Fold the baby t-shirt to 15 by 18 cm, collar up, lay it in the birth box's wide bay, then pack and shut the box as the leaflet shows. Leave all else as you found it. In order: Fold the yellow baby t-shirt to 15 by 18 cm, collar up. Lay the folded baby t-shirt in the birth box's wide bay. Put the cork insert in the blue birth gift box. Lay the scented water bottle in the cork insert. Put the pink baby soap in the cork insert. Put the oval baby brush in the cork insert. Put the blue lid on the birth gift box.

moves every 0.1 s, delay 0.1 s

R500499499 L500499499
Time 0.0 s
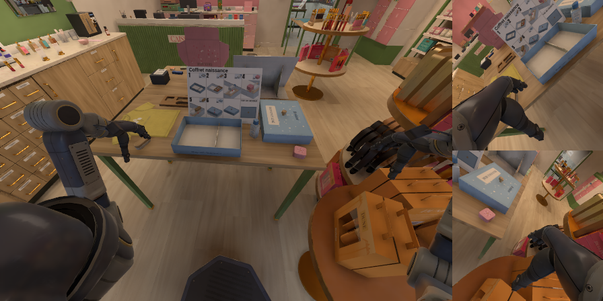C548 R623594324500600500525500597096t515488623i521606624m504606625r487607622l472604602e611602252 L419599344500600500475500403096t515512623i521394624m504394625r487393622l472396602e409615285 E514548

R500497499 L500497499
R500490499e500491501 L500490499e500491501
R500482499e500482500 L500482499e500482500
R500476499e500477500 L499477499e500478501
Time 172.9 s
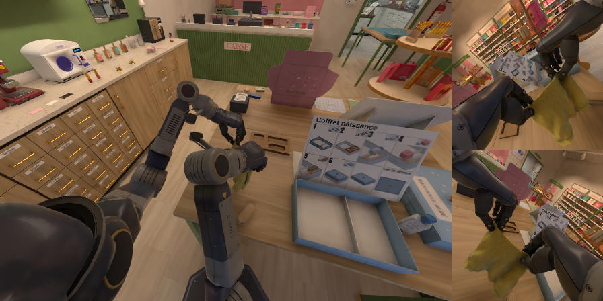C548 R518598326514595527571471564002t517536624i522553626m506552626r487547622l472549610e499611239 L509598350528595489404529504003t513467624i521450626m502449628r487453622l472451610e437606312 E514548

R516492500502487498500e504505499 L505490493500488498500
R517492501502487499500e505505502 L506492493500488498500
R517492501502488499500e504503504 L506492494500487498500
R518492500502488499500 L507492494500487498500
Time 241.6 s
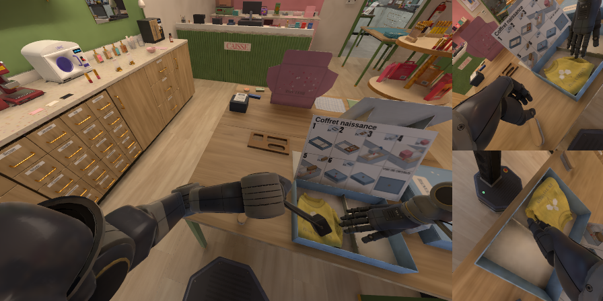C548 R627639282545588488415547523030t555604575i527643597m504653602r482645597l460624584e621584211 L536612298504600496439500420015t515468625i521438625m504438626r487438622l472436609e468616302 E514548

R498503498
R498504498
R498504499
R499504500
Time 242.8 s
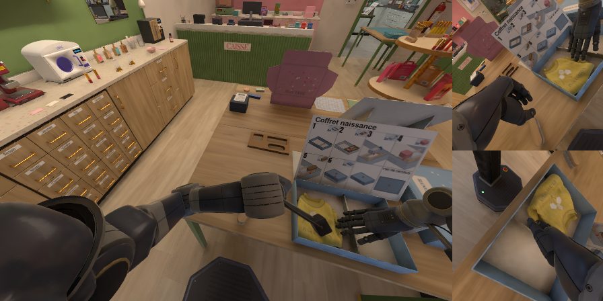C548 R627644282544589488414546523030t555604575i527643597m504653601r482645597l460624584e620587211 L536612298504600496439500420015t515468625i521438625m504438626r487438622l472436609e468616303 E514548

Rm501500501
hold
hold
hold
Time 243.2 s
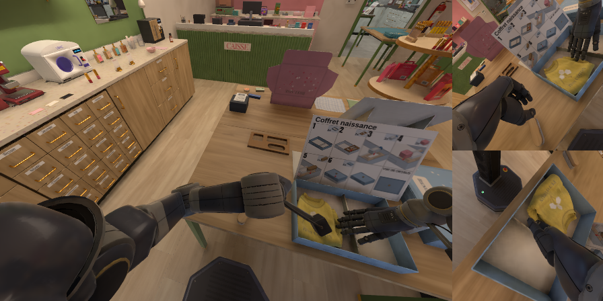C548 R627643282545589488415546524030t555604575i527643597m504653602r482645597l460624584e620587210 L536612298504600496439500420015t515468625i521438625m504438626r487438622l472436609e468616302 E514548

R498499500499500499500
R496499500
R495499500m500500499
R494499501499500499500
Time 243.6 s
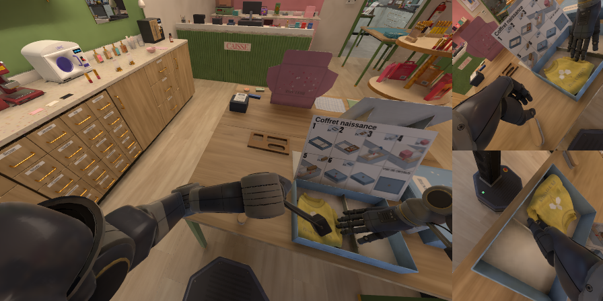C548 R626643282545588487415547523030t555604575i527643597m504653603r482645597l460624584e620586211 L536612298504600496439500420015t515468625i521438625m504438626r487438622l472436609e468616302 E514548

R493500501
R493500501
R493500501
R493500501m500501499
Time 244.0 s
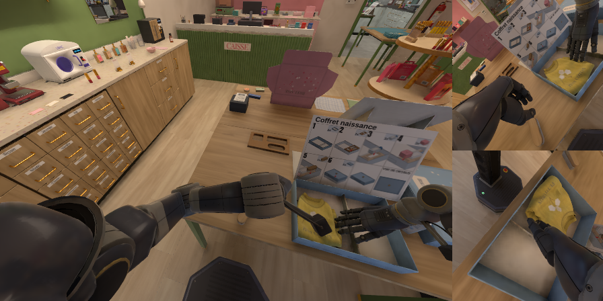C548 R624643283545588487415547523029t555604575i527643597m504653602r482645597l460624584e620587212 L536612298504600496439500420015t515468625i521438625m504438626r487438622l472436609e468616302 E514548

R494499501
R494499501m500502498
R493499501
R493499500m500501499
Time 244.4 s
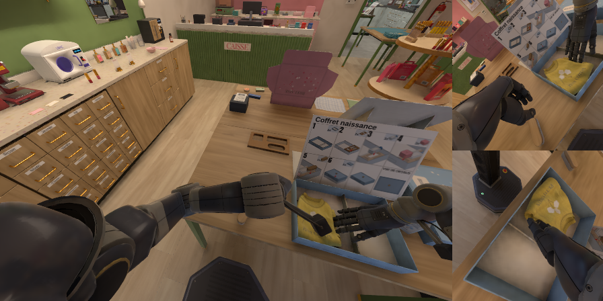C548 R622643284546588487415547523030t555604575i527643597m504654601r482645597l460624584e620587212 L536612298504600496439500420015t515468625i521438625m504438626r487438622l472436609e468616302 E514548

R493499500
R494499500
R495500500
R496500500m500500501
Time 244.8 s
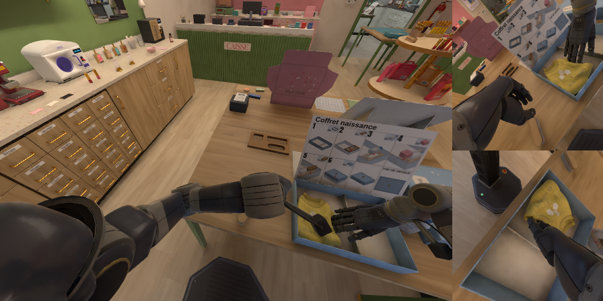C548 R619643284546588486415548523030t555604575i527643597m504654601r482645597l460624584e620588213 L536612298504600496439500420015t515468625i521438625m504438626r487438622l472436609e468616302 E514548

hold
hold
hold
hold
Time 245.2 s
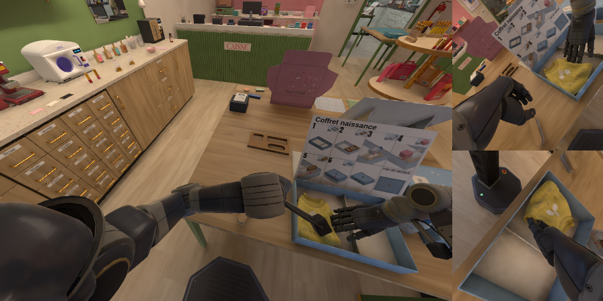C548 R619643284545588487415547523030t555604575i527643597m504654602r482645597l460624584e620588213 L536612298504600496439500420015t515468625i521438625m504438626r487438622l472436609e468616302 E514548

Rm500500499
Rm500500499
Rm500501498
Rm500500498
Rm500500498
R500496499500500499500m500500497
R500492499501500499500
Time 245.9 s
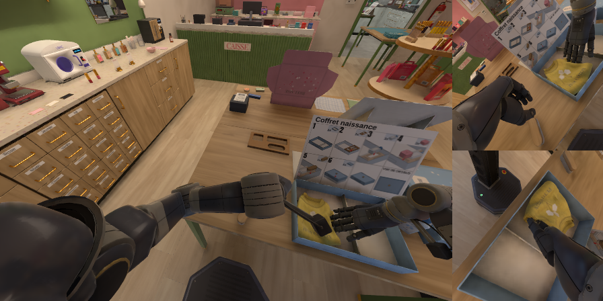C548 R619643284545588487415547523029t555604575i527643597m504652604r482645597l460624584e620588212 L536612298504600496439500420015t515468625i521438625m504438626r487438622l472436609e468616302 E514548

R501489499m500502495
R503486498m500501499
R506485498m500501501
R508486498
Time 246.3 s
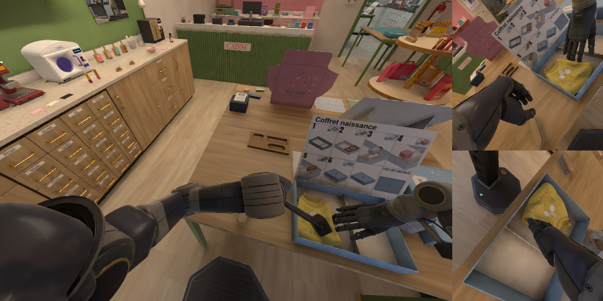C548 R620638284546588488415547523030t555604575i527643597m504653601r482645597l460624584e621585212 L536612298504600496439500420015t515468625i521438625m504438626r487438622l472436609e468616302 E514548

R508485499e504489501
R509484498
R508485498
R507486498
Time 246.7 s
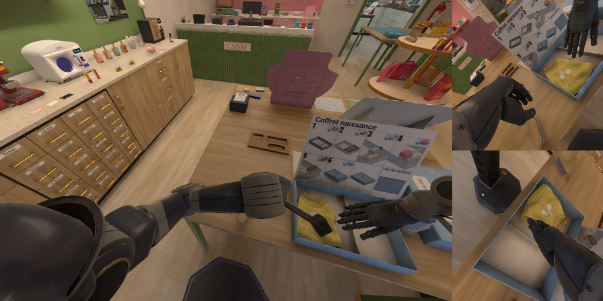C548 R624632283546588488415547523030t555604575i527643597m504653602r482645597l460624584e622581212 L536612298504600496439500420015t515468625i521438625m504438626r487438622l472436609e468616302 E514548

R506486497
R506486497500501500500
R505488497501503502500
R504489496502505504500
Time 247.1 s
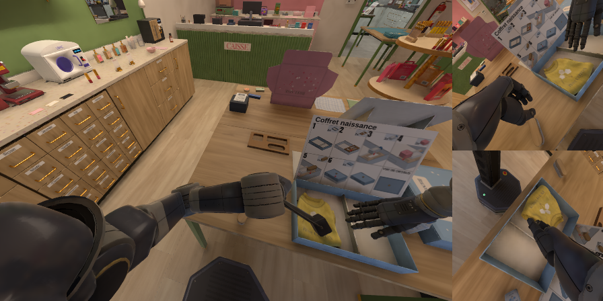C548 R627626282545588487415547525030t555604575i527643597m504653602r482645597l460624584e623579211 L536612298504600496439500420015t515468625i521438625m504438626r487438622l472436609e468616302 E514548

R505490494502508507500
R505491493503511508500
R503492493504511508500
R501493493504510508500e496503490
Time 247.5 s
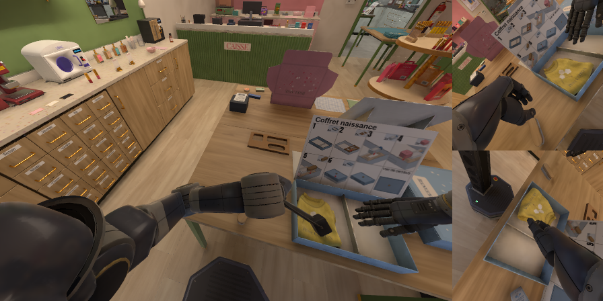C548 R629622280534593486415536538030t555604575i527643597m504653602r482645597l460624584e621580207 L536612298504600496439500420015t515468625i521438625m504438626r487438622l472436609e468616302 E514548

R500495494503508507500e497502492
R499497496502506504500
R498498498501503502500
hold
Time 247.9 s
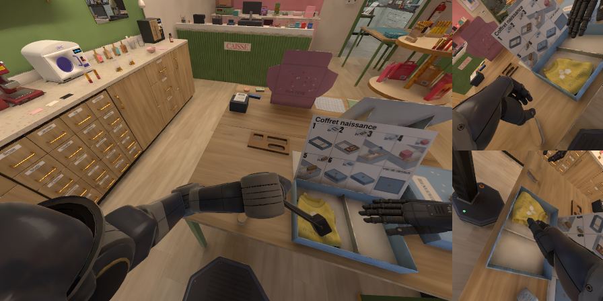C548 R629620278524596487417527548030t555604575i527643597m504653602r482645597l460624584e620581205 L536612298504600496439500420015t515468625i521438625m504438626r487438622l472436609e468616302 E514548

hold
B501500500
B509500500
B521500500
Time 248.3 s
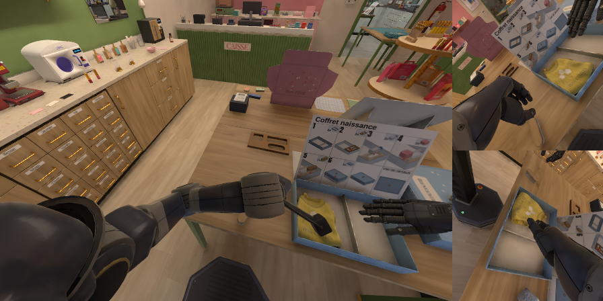C547 R629620278523596487417527548030t555604575i527643597m504653602r482645597l460624584e621581206 L536612298504600497439500420015t515468625i521438625m504438626r487438622l472436609e469616304 E514548

B531501500
B533501500
B526500499
B512500500
